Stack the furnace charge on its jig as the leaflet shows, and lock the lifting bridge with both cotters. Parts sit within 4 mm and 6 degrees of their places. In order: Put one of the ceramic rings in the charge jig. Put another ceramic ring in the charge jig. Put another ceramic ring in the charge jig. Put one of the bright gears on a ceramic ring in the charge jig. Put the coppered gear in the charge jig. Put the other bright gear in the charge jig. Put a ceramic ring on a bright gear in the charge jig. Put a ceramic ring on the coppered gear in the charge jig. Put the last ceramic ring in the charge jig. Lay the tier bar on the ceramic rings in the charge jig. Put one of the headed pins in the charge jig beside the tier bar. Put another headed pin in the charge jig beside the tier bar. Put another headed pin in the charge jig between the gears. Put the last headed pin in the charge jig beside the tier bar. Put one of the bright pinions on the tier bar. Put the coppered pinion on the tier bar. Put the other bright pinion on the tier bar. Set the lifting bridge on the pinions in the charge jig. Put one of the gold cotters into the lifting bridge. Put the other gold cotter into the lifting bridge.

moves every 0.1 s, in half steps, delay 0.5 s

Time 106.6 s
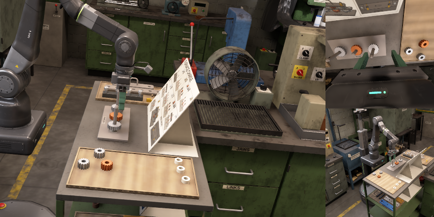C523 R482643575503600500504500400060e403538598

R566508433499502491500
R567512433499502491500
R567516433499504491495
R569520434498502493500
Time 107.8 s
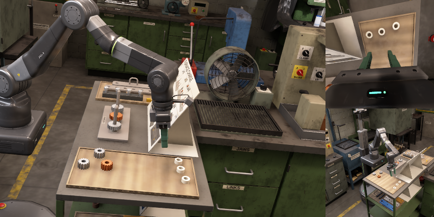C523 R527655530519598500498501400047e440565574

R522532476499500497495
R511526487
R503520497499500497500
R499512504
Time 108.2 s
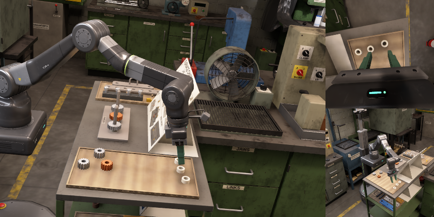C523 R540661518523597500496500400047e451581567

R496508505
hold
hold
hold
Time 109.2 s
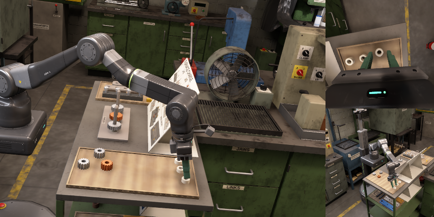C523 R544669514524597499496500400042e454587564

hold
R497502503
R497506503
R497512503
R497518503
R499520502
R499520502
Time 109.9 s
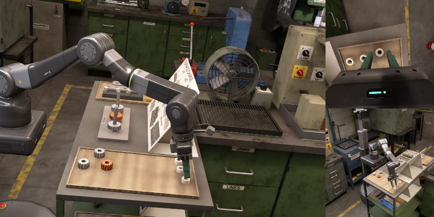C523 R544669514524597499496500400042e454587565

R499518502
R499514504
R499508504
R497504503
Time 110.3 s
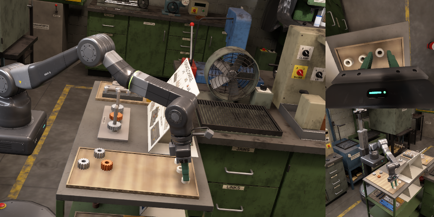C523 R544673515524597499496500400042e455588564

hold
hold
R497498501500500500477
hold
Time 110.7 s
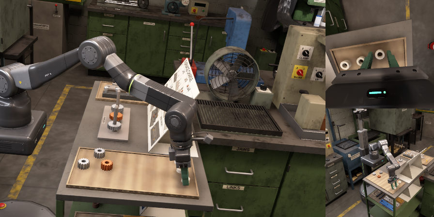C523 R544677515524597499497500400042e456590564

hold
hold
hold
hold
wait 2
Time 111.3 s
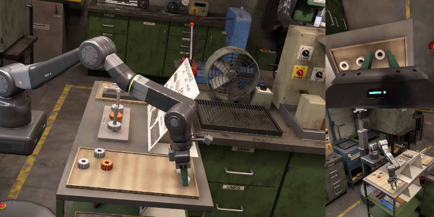C523 R544677515524597499496500400040e455590564

R499492504
R499484504
R499474504
R497466503
R488456510
R478452520
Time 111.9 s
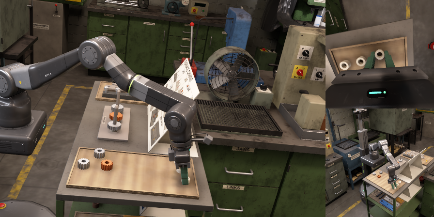C523 R544677515524597499496500400027e455589564

R467452532
R456456543500498500500
R444458554
R435462561500496500500
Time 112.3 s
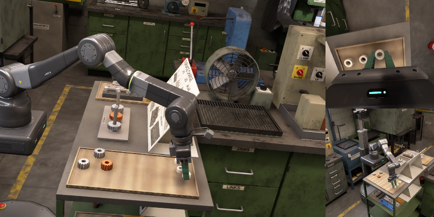C523 R543670516524597499496500400027e454586565

R431466564
R429470565501498503500
R431470566501498503500
R433468565500496500500
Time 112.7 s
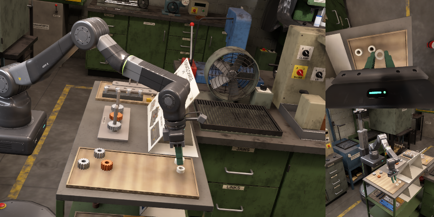C523 R534661525525597499497500400027e445571571

R433468565
R436470568
R441474572501498503500
R446476578
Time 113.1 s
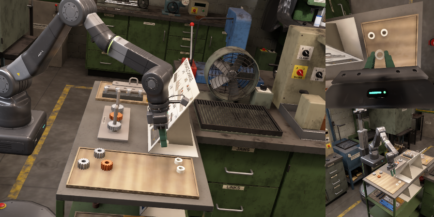C523 R519654539525597500499500400027e432556580

R449480579
R451482580500500500500
R451484580
R449484581
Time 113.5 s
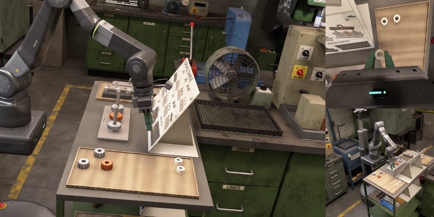C523 R506648554525597500501500400027e418545589

R448484583
R449484586
R455488586
R463492589
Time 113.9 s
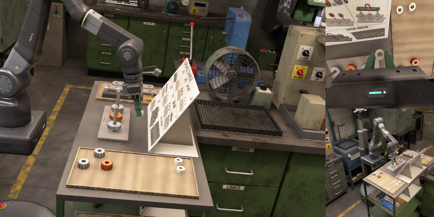C523 R495644571524597500501500400027e405539597

R465494589502498501500
R465494589502496501500
R467496588
R472498588500498500500
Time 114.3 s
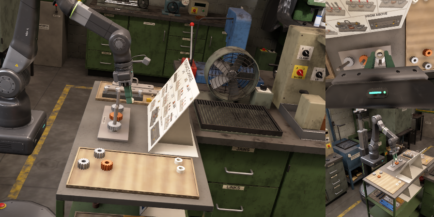C523 R485641590524597500501500400027e393535602

R474500582500496500500
R477504573
R482510553
R489518536
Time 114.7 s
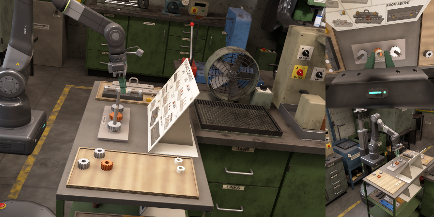C523 R477640609524597500503500400027e385534606

R493518519
R495514509
R497510501
R500508500
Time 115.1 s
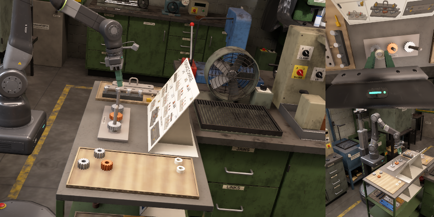C523 R473641625524597500505499400027e383533608

hold
hold
R499500497
hold
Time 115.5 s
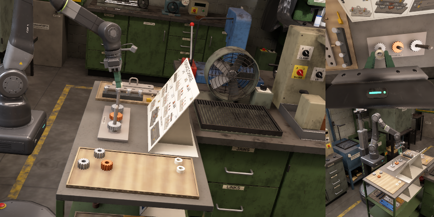C523 R472644628524597501505500400027e384534610

hold
hold
R501500498
hold
R499500497
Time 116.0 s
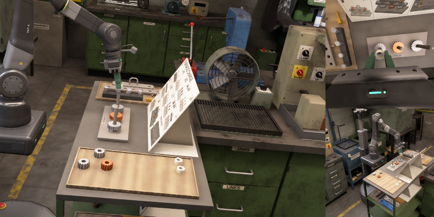C523 R472645628524597501505500400027e385534610

hold
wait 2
R499500502
R499502502
R499506502
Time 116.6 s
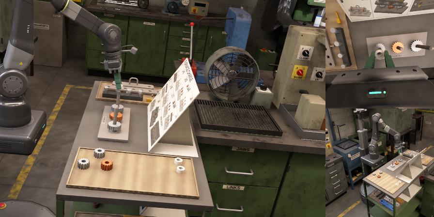C523 R472645627524597501505500400027e385534610

R499508502
R499510502
R497512501
R497514501
R500516500
R500520500
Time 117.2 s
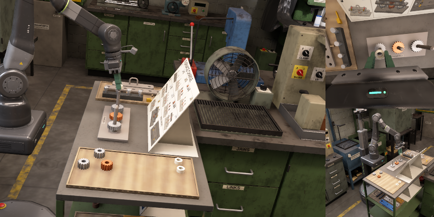C523 R472646628524597501505500400027e386534610

R498526499
R498532499
R496534499
R496536499
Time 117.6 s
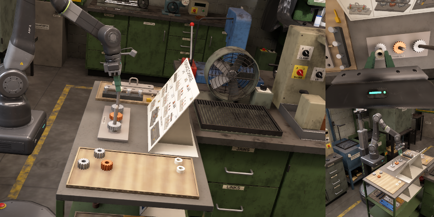C523 R472649629524597501505500400027e388535611

R496536499
R496536499
R496532499
R498526499
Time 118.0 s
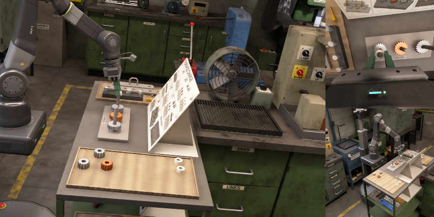C523 R472655628524597501505500400027e392536613

R498520499
R500512500
R500506500
hold
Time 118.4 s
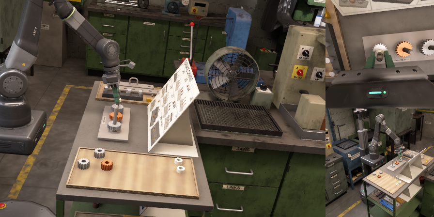C523 R472663628524597501505500400027e398537616

hold
R500500500500500500514
hold
hold
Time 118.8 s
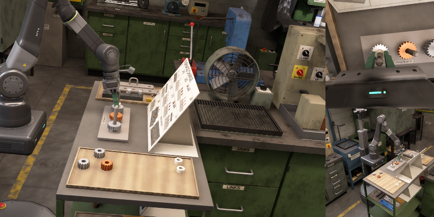C523 R472667628524597501505500400027e400539617

hold
R499496497
R501490498
R500478500
R497466501
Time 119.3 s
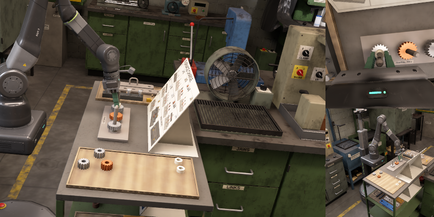C523 R472667628524597501505500400041e400539617

R496454500
R496444499
R498438495
R500436489
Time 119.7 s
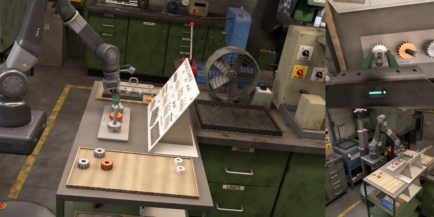C523 R472666628524597501505500400041e399538617

R503442486
R506452485
R505466487
R504480489
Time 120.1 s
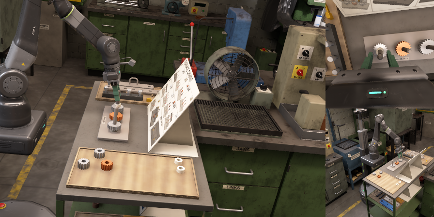C523 R472655628524597501505500400041e390535612

R505490491
hold
hold
R498498499
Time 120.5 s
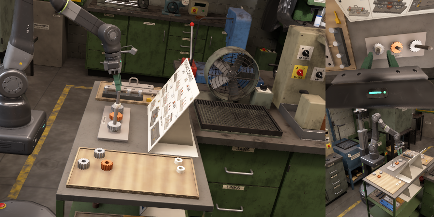C523 R472644625524597501505500400041e384534609

hold
R500500496501498498500
R502502488501496498500
R507500475500494500500
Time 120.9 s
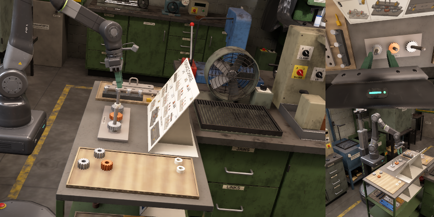C523 R473642624524597501505500400041e384534608

R513496458500490500500
R518496440500484500500
R524496424501480498500
R526496414501480498500
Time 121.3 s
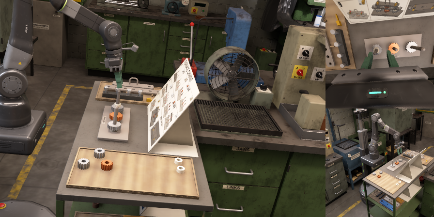C523 R473642623525597502506500400041e383533608

R524496411500478500500
R524496413498478499500
R528500412499478497500
R530504413499478497500
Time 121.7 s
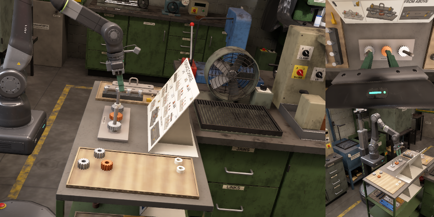C523 R478641611525597505517500402041e385534606

R535506413498478499500
R539508412500478500500
R546512410501480498500
R552514412499480497500
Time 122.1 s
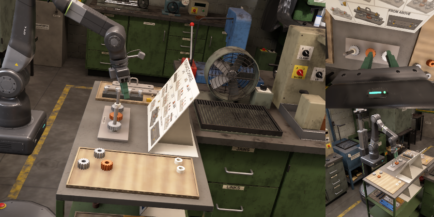C523 R483641591524597509534501406041e392535601

R553514421499480497500
R554514424501480498500
R554516422501482498500
R556518425501482498500
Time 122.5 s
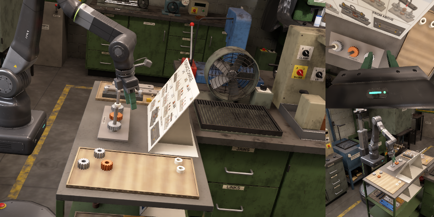C523 R492643571523596514549501413041e404539594

R555518431501482498500
R559522439501482498500
R563524445499484497500
R569528453499486497500
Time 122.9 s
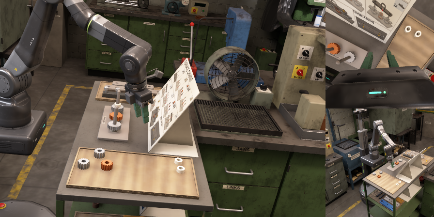C523 R505647554522596518561501421041e419547584

R573532459501486498500
R570536466501488498500
R562536476498490499500
R551532485498492499500
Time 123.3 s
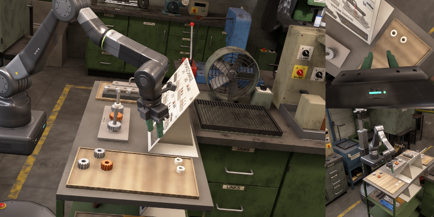C523 R518652539520596521572501430041e434559574

R538532490
R522530493501498498500
R510524497
R503518499
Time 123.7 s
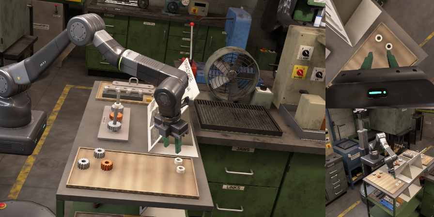C523 R533660531518596523578501437041e447576567

R501512503
R499504502
hold
R497498501
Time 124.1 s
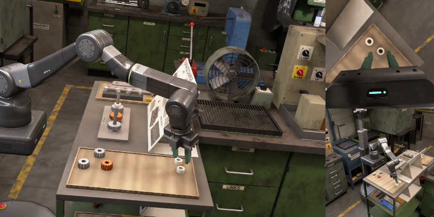C523 R539666529517596524580501439041e453585565

hold
hold
hold
hold
R496496505
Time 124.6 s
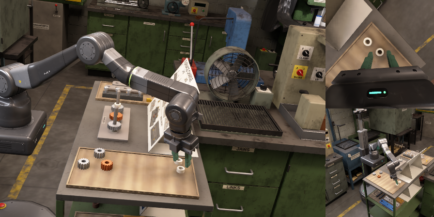C523 R540668529518596524579500439041e454586564

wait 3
R499502502
R499508502
R499514502
R499518502
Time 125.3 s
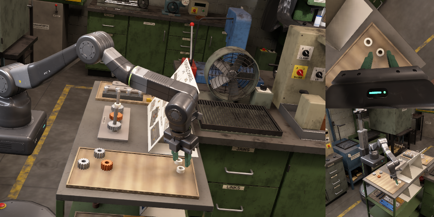C523 R540668529518596524579500439041e453586565

R501520503
R501520503
R499518502
R497514501
R497508501
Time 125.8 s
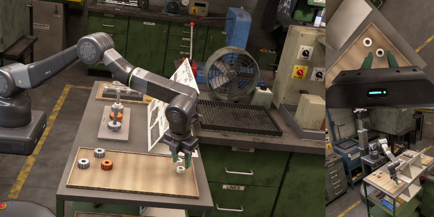C523 R540671529518596524579500439041e454587564

R498504499
hold
hold
R499496502498498499478
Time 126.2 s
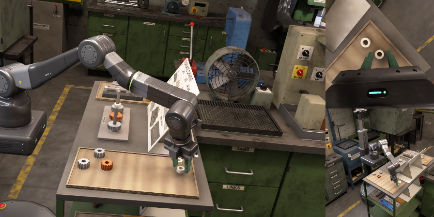C523 R540675530518596524579500439041e455589564

hold
R499498504500500500500
hold
hold
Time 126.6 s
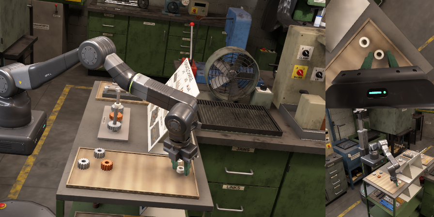C523 R540677529518596524579500439041e455590564

R497498501
hold
hold
R497492501
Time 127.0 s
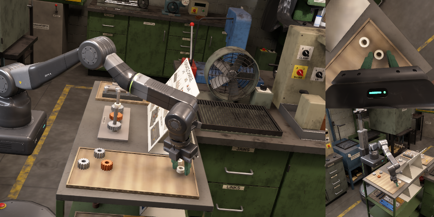C523 R541677529518596523580500440037e455590564

R496484500
R495474502
R494466504
R486456510500502500500
R471450515500504500500
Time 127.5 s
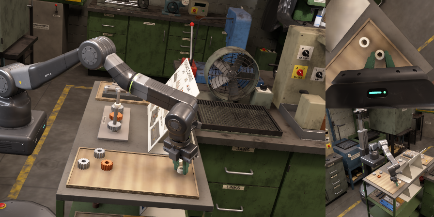C523 R541676529517596523580500440027e455590564

R456448522500506500500
R443452526500510500500
R431454530500512500500
R424456534500512500500
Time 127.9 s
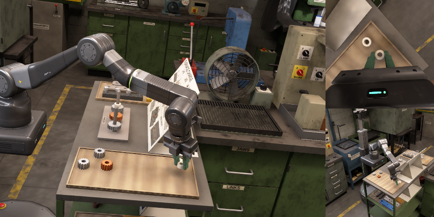C523 R539670530518596523579500439027e453585565

R426460545500514500500
R430464557499514502500
R433470567499514502500
R434476574502514501500
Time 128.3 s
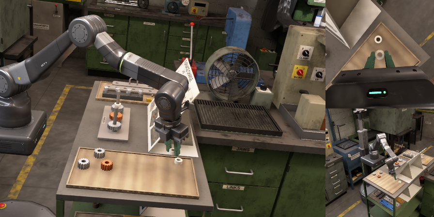C523 R528659535520596522575500434027e442569570

R439478578502514501500
R444478577499514502500
R446478578499514502500
R447478580500514500500
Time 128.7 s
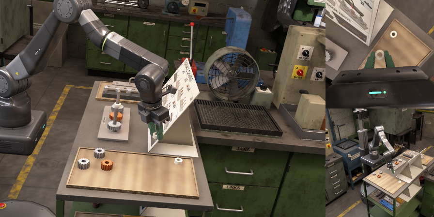C523 R512652547522596519567499426027e427553579

R448476583500514500500
R447476585502514501500
R445482584502512501500
R445490584500512500500
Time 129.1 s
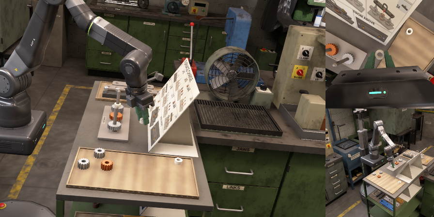C523 R500647564524596517559500419027e413543589

R447500585500514500500
R448506583500514500500
R453516574502512501500
R459522564502510501500
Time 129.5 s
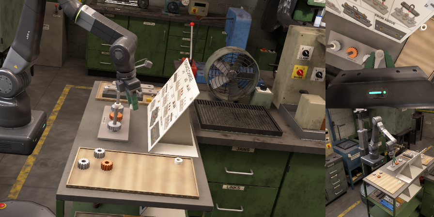C523 R489643582525596514550500413027e398537598

R470528546502508501500
R481530529500506500500
R490528515500504500500
R495524507
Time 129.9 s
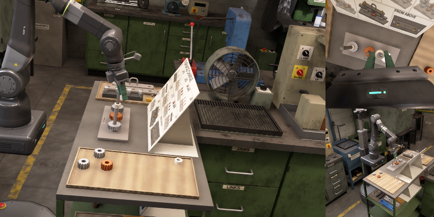C523 R478644600527596511540500409027e387534603

R499516502
R500508500
hold
hold
